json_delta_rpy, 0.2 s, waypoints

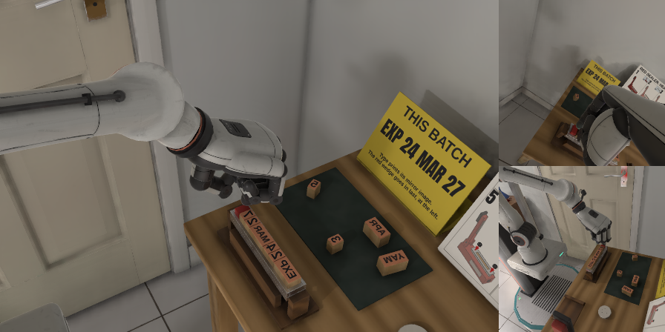R 492 114 866, 0 0 -100, 100 0 0, 0, tips 30 62 114, 22 80 180, 9 61 106, -14 57 94, -32 55 85. Base. Camera 228 -416 1528, 33 63 -71, 88 -47 0

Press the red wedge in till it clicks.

{"arm": {"position": {"x": 0.6, "y": -0.8, "z": 9.6}, "rotation": {"roll": 0.0, "pitch": 0.1, "yaw": 0.0}, "thumb": {"thumb_x": 0.5, "thumb_y": 0.9, "thumb_z": -0.1}, "index": {"index_x": 1.0, "index_y": -6.0, "index_z": -1.0}, "middle": {"middle_x": 0.0, "middle_y": 0.0, "middle_z": -0.1}, "ring": {"ring_x": 0.0, "ring_y": 0.0, "ring_z": -0.1}, "little": {"little_x": 0.1, "little_y": 0.0, "little_z": -0.1}}, "base": {"forward": 0.2, "left": 0.0, "turn_left": 0.0}}
